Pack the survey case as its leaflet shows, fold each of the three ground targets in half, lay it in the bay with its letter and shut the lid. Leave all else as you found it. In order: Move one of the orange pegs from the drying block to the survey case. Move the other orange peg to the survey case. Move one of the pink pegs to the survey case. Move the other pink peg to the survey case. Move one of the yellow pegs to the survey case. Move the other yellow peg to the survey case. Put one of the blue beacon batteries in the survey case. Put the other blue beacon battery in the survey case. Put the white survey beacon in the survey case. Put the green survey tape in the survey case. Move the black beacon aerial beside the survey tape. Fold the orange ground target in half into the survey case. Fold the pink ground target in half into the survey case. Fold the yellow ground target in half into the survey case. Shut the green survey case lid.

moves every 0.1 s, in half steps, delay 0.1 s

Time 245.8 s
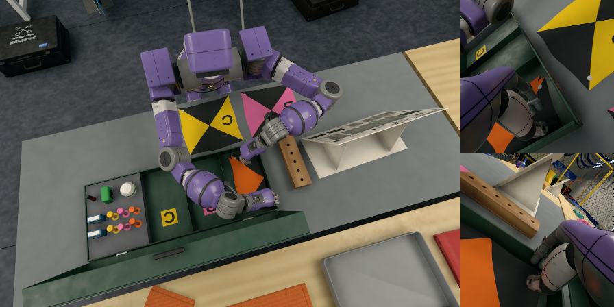C568 R527744301526596506593474524019t515529624i521564625m504563624r487564621e440721336 L516744348517598504595482525019t515470624i521436625m504436625r488436622e588706393

R496480499 L496478499
R492462499500498502500m500502501 L494464499
R488452500499498504500m500498499 L490454501500500502500e497474490
R487446504499500506500m500497499 L483448504499500504500
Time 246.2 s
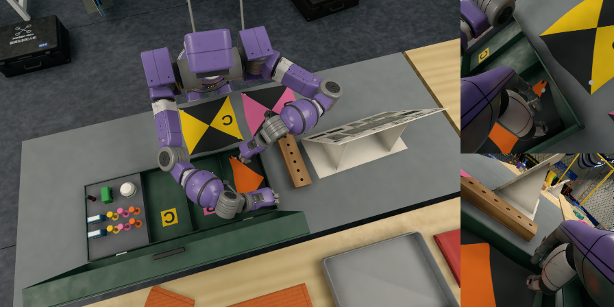C568 R526739301525597506593475525021t515529624i521564625m504567626r487564621e440719336 L515739348517598504595483525019t515470624i521436625m504436625r488436622e588704392

R485448506499500508500 L481448506499500506500
R481450510497500508500e487464492 L481450508499500506500
R478452513497500510500 L482454512499500508500
R478454513496500512500 L480454515497500508500
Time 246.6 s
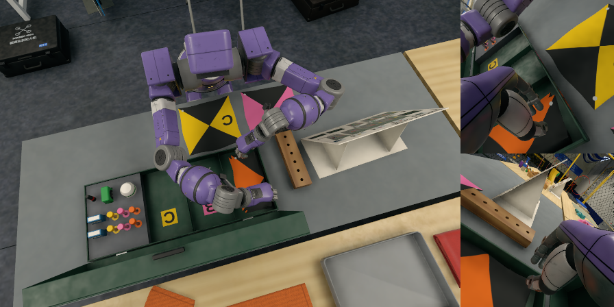C568 R522727303518598504595481525020t515529624i521564625m504564625r487564621e437711334 L510726349512599503596488526019t515470624i521436625m504436625r488436622e587698390

R482458514498500514500 L480456515497500508500
R485464510498500512500 L482462512499500508500
R487474506499500508500 L489474509
R494486503 L494488503500500502500
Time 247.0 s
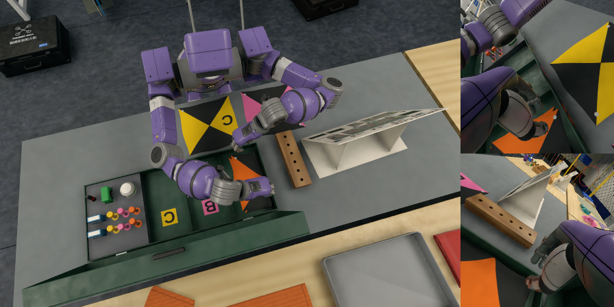C568 R519720305511599503596489525020t515529624i521564625m504564625r487564621e437707333 L507719352507600502596492526019t515470624i521436625m504436625r488436622e586696389

L498496500
hold
hold
B499501500
B495505500
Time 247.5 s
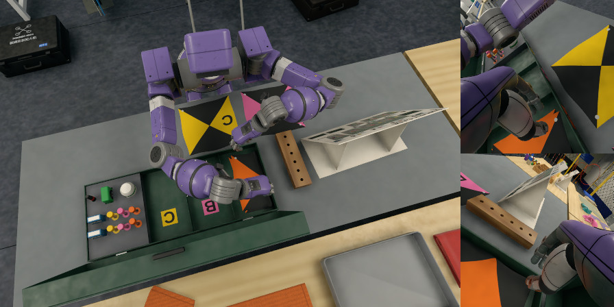C568 R518719305510599503596489525020t515529624i521564625m504564625r487564621e437705333 L506718352507600502596493526019t515470624i521436625m504436625r488436622e586695389

B490510500
B484515500
B478519501
R500498502 B474523501
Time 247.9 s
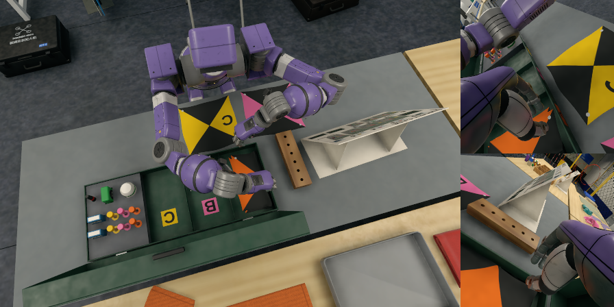C568 R522719312510599503596489525020t515529624i521564625m504564625r487564621e441705340 L510718359507600502596493526019t515470624i521436625m504436625r488436622e590695396

B470528501
B467531500
B463534500
B461536501
